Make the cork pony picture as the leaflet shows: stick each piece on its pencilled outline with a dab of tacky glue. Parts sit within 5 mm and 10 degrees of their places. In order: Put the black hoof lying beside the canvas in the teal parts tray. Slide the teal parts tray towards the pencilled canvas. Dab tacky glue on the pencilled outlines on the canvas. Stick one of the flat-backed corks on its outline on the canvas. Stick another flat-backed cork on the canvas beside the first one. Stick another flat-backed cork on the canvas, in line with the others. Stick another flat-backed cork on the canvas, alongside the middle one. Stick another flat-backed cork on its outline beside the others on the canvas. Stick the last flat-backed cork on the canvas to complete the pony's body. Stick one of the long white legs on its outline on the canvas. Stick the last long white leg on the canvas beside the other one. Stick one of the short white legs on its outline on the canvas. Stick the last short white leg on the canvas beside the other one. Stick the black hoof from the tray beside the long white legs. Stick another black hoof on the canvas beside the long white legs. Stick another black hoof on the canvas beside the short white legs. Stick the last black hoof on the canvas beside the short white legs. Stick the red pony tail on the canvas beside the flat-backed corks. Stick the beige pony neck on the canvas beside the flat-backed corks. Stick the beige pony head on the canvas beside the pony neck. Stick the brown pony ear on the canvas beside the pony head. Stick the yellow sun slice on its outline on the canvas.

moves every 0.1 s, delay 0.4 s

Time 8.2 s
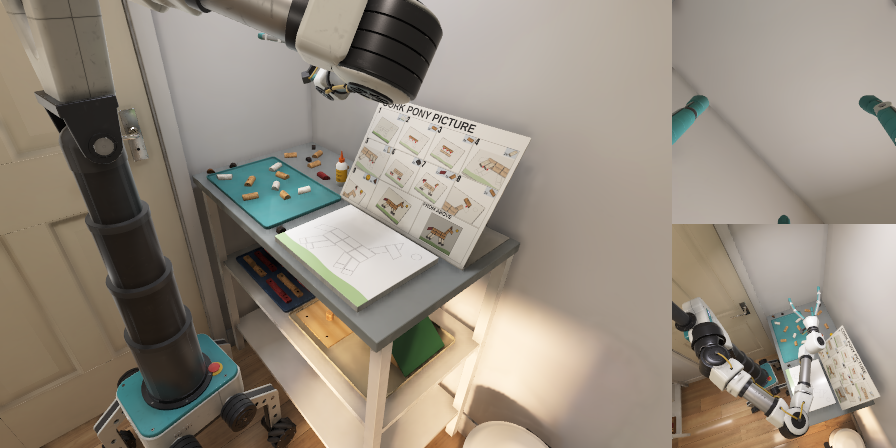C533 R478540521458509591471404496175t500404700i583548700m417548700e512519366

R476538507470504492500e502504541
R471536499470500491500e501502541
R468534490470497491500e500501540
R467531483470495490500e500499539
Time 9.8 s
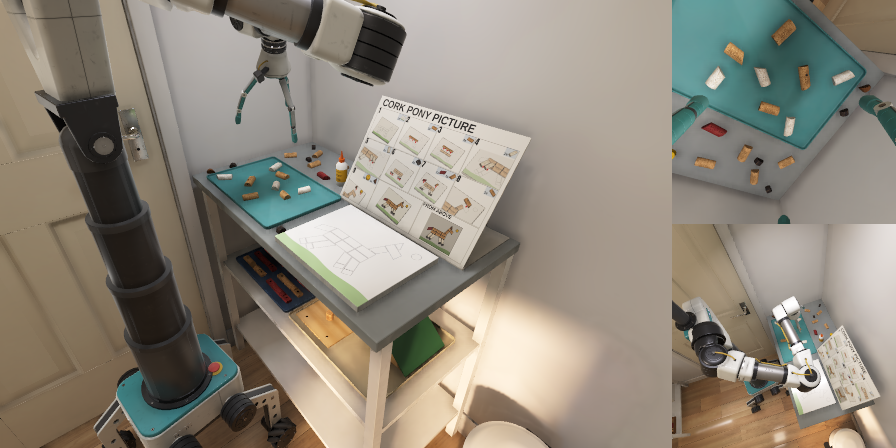C533 R457585508489596527435472571175t500404700i583548700m417548700e511524411

R496495485492494495500e498498509
R497496489494495496500e499498506
R498497493e499499503
hold
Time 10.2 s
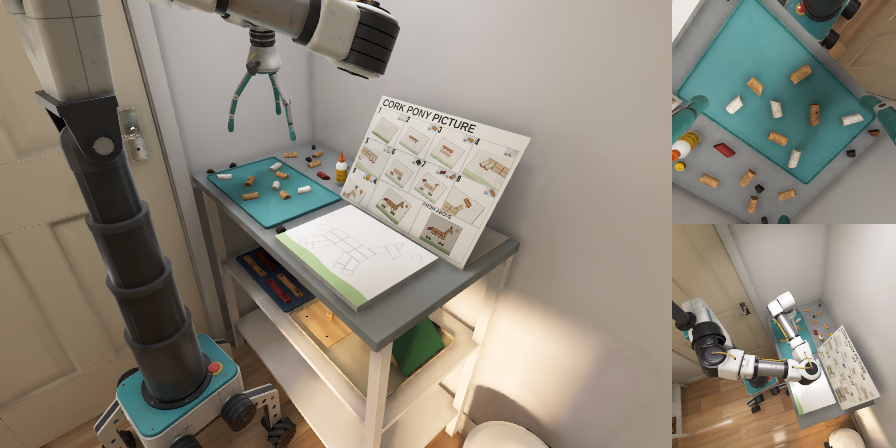C533 R455584499495599509425490565175t500404700i583548700m417548700e509522418

hold
R498499499
hold
hold
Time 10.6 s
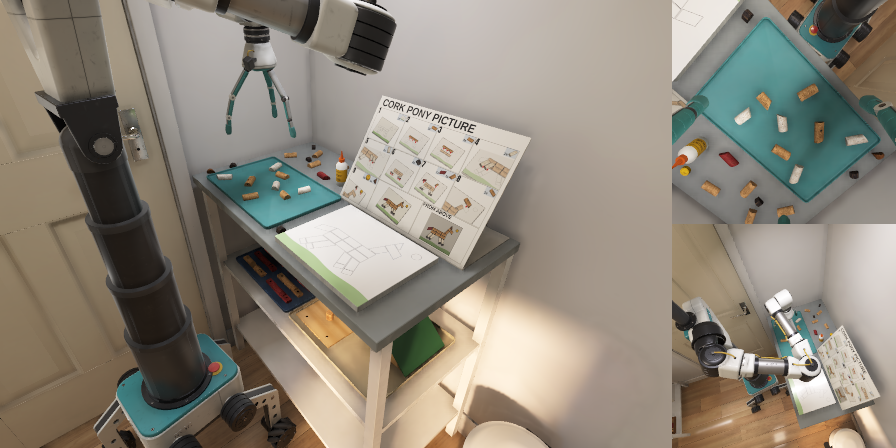C533 R455583494500600502421498561175t500404700i583548700m417548700e509522421

hold
hold
hold
R497498500
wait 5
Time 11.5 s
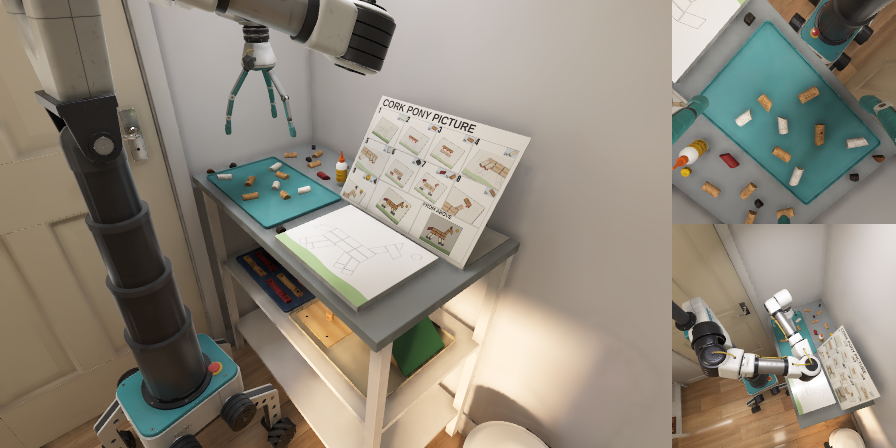C533 R455582494500600501421499561175t500404700i583548700m417548700e509522421

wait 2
Rt500506500i494497501m506497501
Rt500522505i479488506m521488506
Rt500523505i476486506m524486506
Rt500521503i476486505m524486505
Rt500514500i475486502m525486502
Rt500512499i475486501m525486501
Rt500511499i476486499m524486499
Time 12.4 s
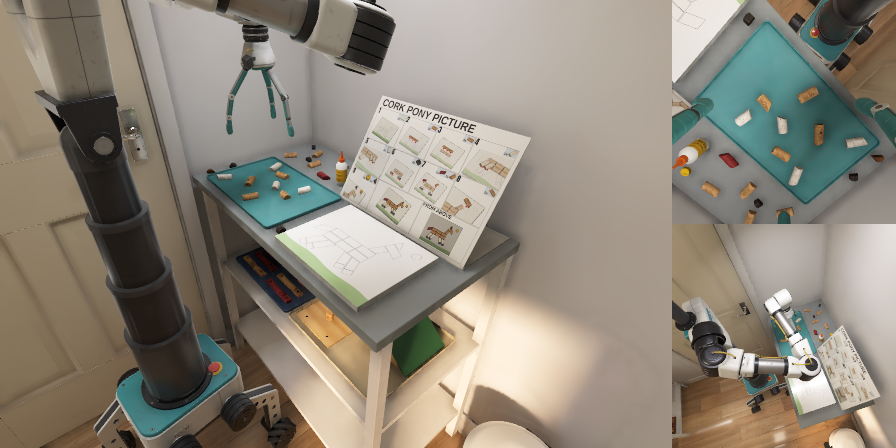C533 R455582494500600501420499561159t500414701i575543702m425543702e508522421

Rt500511498i476486497m524486497
Rt500511497i476486495m524486495
Rt500510497i481489494m519489494
Rt500507498
